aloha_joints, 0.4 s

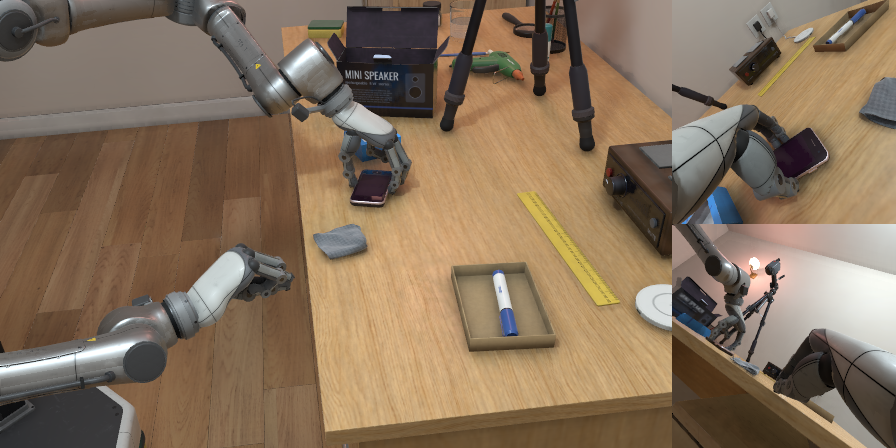R joints 56 9 -70 65 -145 -16 -158, 580 309 22, 29 80 -53, 18 50 85, 0, tips 18 45 135, 18 56 136, 7 47 72, -11 45 64. L joints -10 84 -12 112 42 -51 65, 509 618 17, -1 0 -100, -89 -45 1, 54, tips 13 -15 134, 26 -86 135, 7 -86 135, -11 -45 61. Torso joints 606. Camera 1196 -265 656, -56 63 -54, 77 63 -6
[-0.166, 1.470, -0.216, 1.949, 0.729, -0.892, 1.130, 0.53, 0.013, -0.015, 0.134, 0.026, -0.086, 0.135, 0.007, -0.086, 0.135, -0.011, -0.045, 0.061, 0.985, 0.160, -1.214, 1.127, -2.533, -0.288, -2.764, 0.00, 0.018, 0.045, 0.135, 0.018, 0.056, 0.136, 0.007, 0.047, 0.072, -0.011, 0.045, 0.064, 0.606]

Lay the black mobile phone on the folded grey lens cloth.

[-0.181, 1.538, -0.148, 2.021, 0.778, -0.954, 1.190, 0.39, 0.014, -0.039, 0.129, 0.025, -0.074, 0.133, 0.006, -0.073, 0.132, -0.011, -0.046, 0.060, 0.985, 0.161, -1.213, 1.128, -2.533, -0.287, -2.764, 0.00, 0.017, 0.046, 0.134, 0.018, 0.055, 0.136, 0.007, 0.047, 0.075, -0.011, 0.044, 0.066, 0.606]
